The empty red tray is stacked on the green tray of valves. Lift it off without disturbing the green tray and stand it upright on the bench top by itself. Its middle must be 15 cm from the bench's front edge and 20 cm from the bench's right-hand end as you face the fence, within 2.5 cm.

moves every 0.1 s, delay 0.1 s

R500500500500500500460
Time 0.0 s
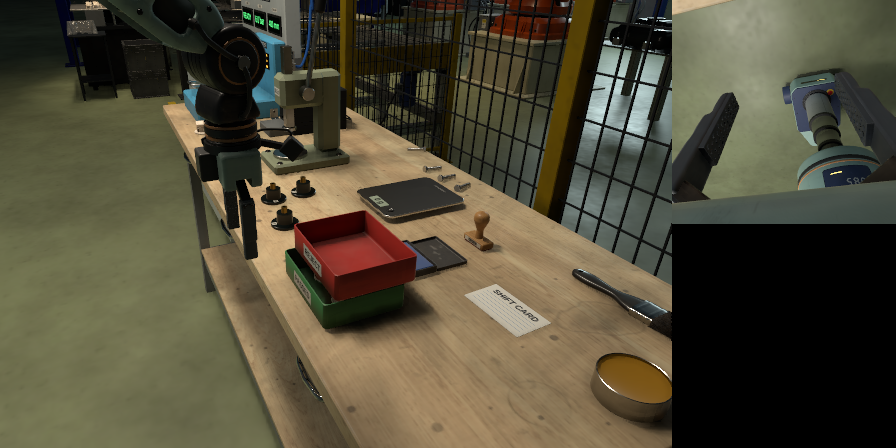C528 R470585399500600500541500409080e409470353

R505501502500500499500
R513503505501500498500
R528506511502500495500
R544510517504500492500
R556514522505500489500
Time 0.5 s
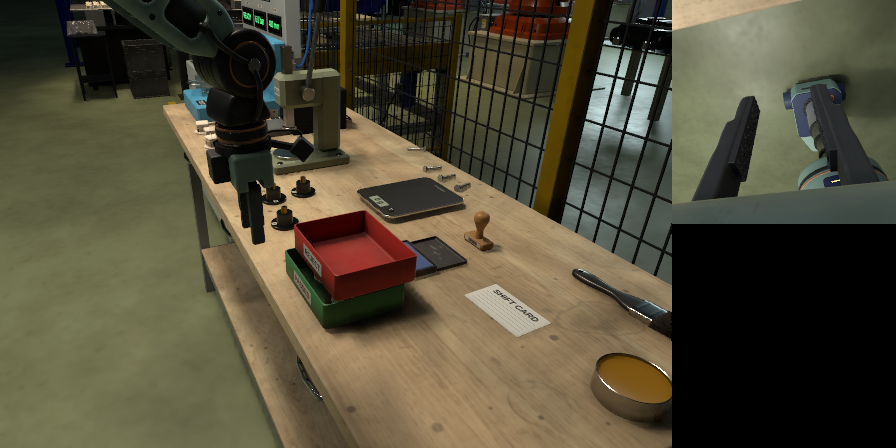C528 R480588404506600503541500409040e412474355

R562517525506500488500
R564519525506500487500
R564520525506500487500
R560523523505500488500
R553524521505500489500
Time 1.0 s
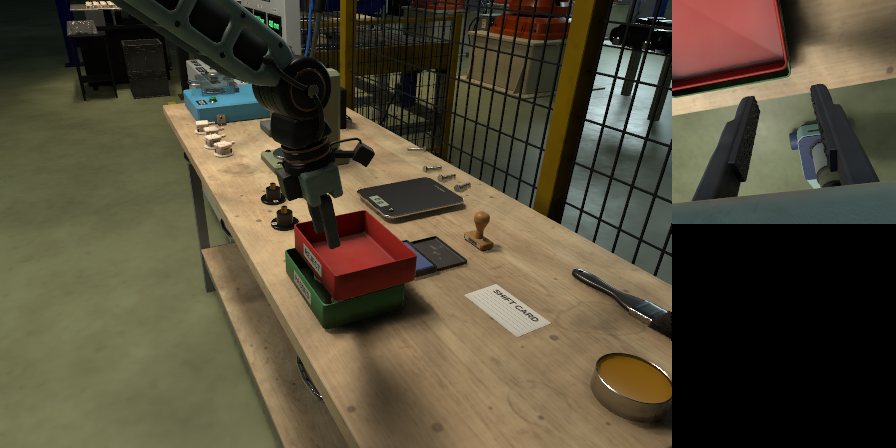C528 R507597414523597510541500409040e424489362

R542522516504500491500
R530518511503500492500
R517511506502500495500
hold
R502501501
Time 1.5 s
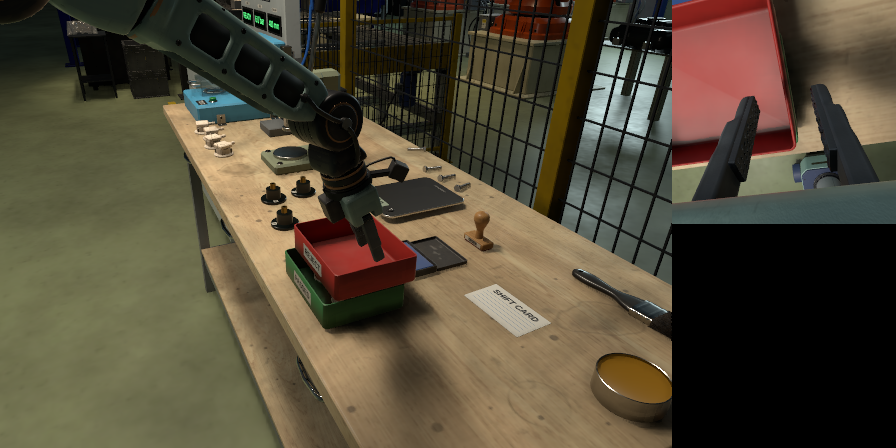C528 R517603418531594513541500409040e430499365

hold
hold
R502510501
R505520502
R508533503
R509538504
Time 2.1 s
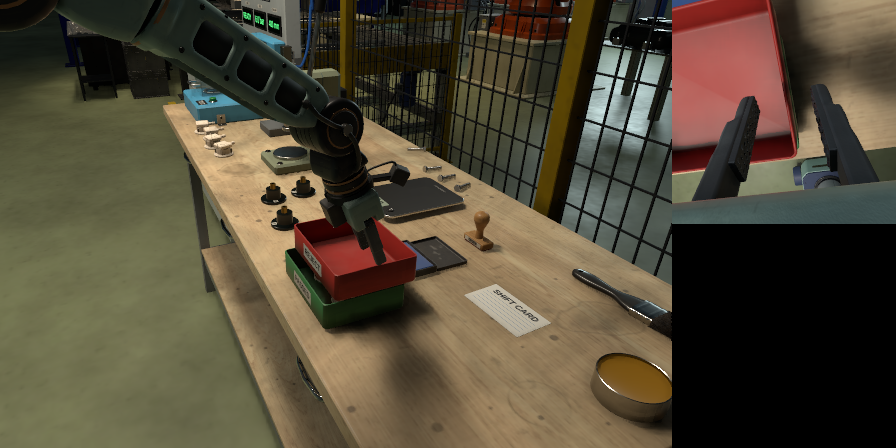C528 R518607418531594514541500409040e432503367

R506533503
R504524502501500499500
R502511501
hold
R500500500
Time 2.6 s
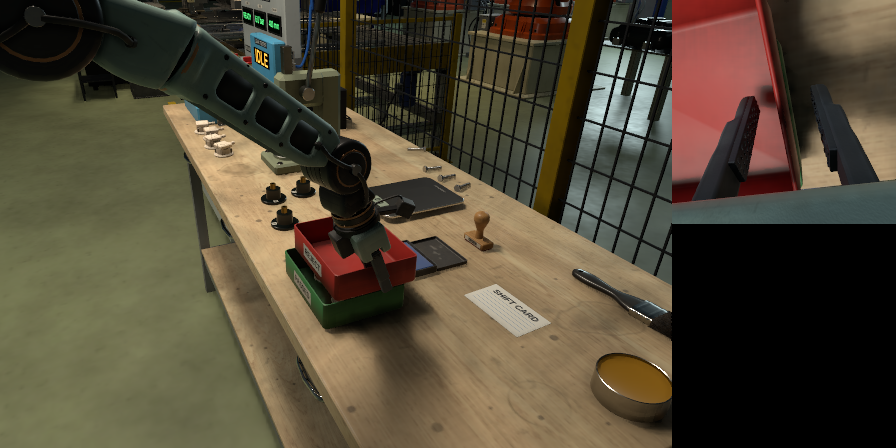C528 R521619419532594514540500409040e435510368

R500500500500500500460
hold
hold
hold
hold
hold
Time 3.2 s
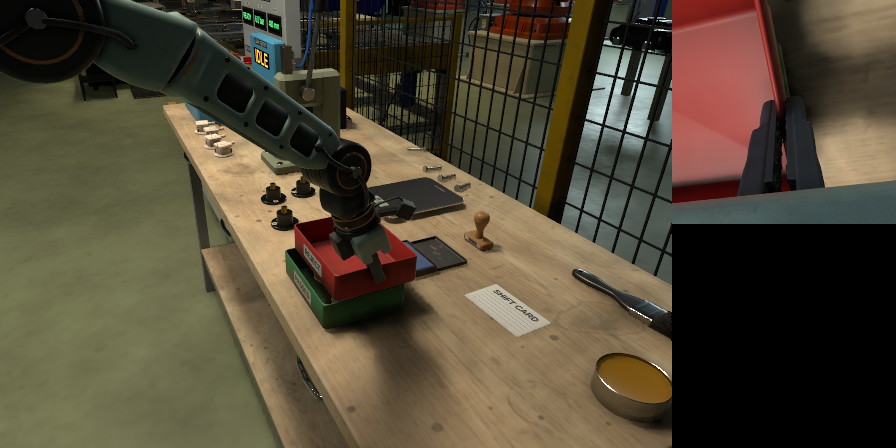C528 R521619419532594514540500409002e435510368

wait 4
R499498500
hold
hold
R499489500
R500480500
R500473500
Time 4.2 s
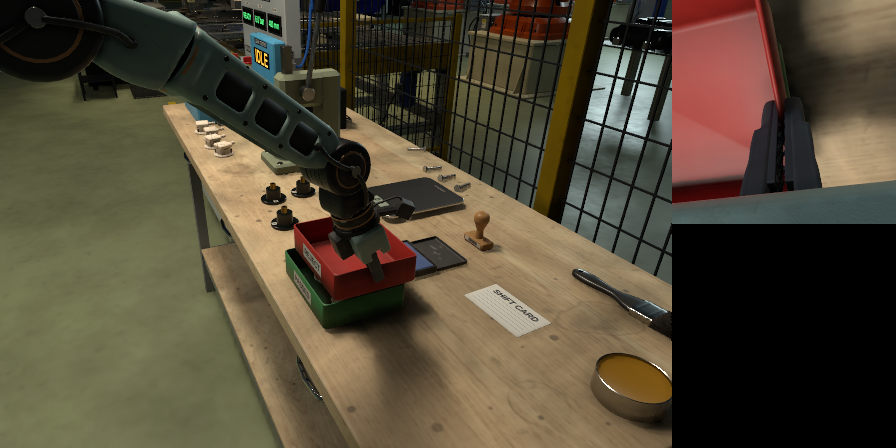C528 R521617419532594514540500409002e434509368

R499475500
R500484500
hold
R500497500
hold
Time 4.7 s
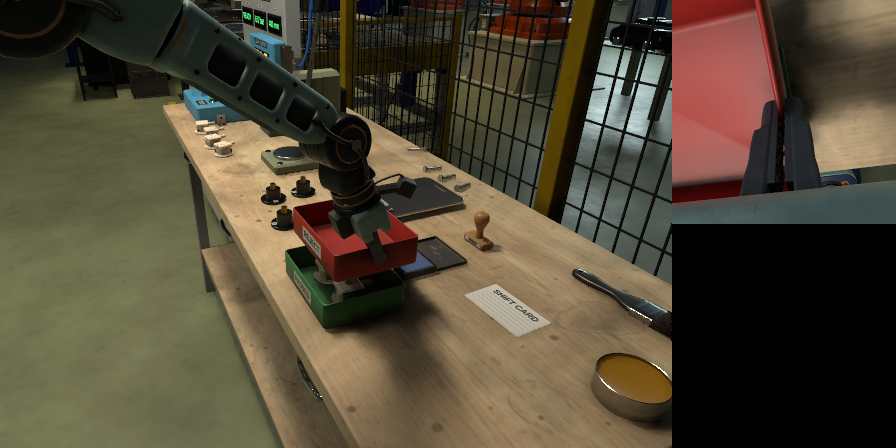C528 R521610419532594514540500409002e433505367

hold
R502499494
R506498486
R512498473
R518497462
R523497452
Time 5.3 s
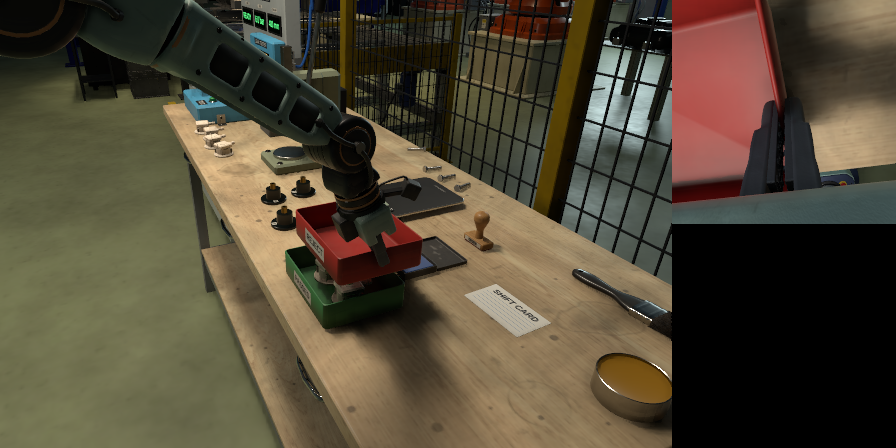C528 R523610414532594514541500409002e435504363

R526497446
R528498444
R528500442
R528503443
R528505443
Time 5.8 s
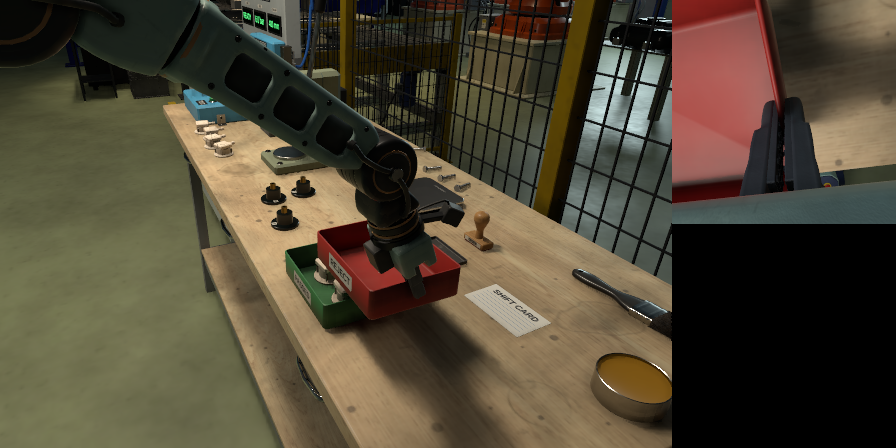C528 R535609390532594514541500409002e442504348

R527510444
R527516445
R524525449
R521532456
R515537468
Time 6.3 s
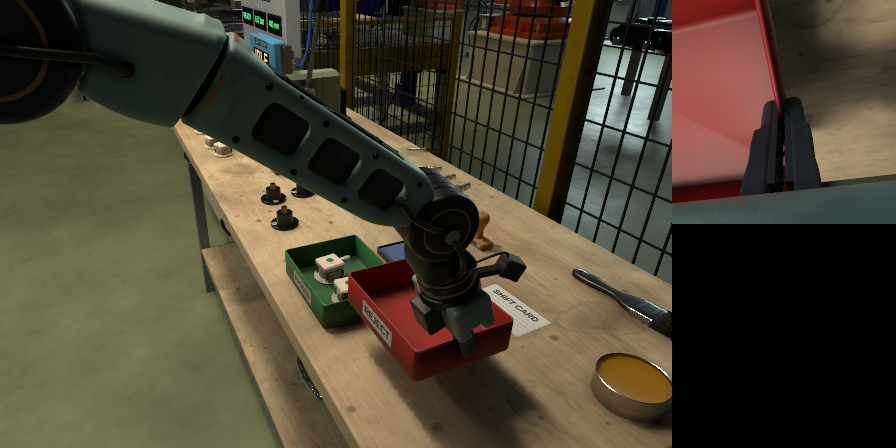C528 R546616367531594514541500409002e450513334

R510537479
R505530490
R502522496
R500513499
R499508500
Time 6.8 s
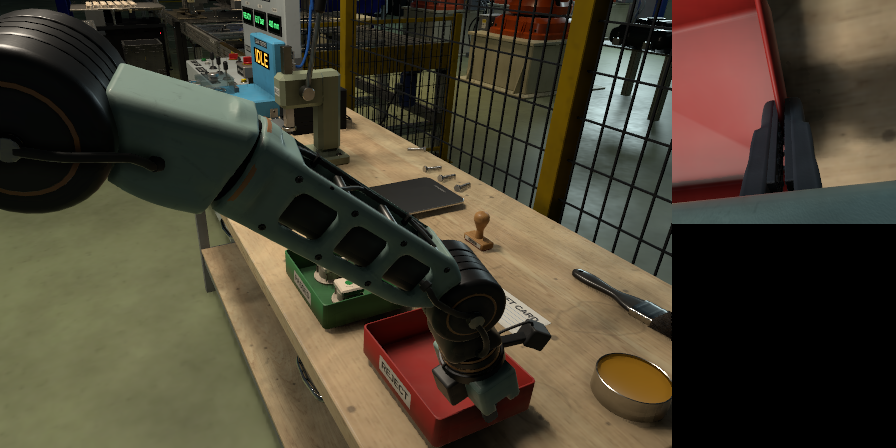C528 R550630359532594514540500409002e453523331

R499504500
hold
hold
hold
R500500500500500500534
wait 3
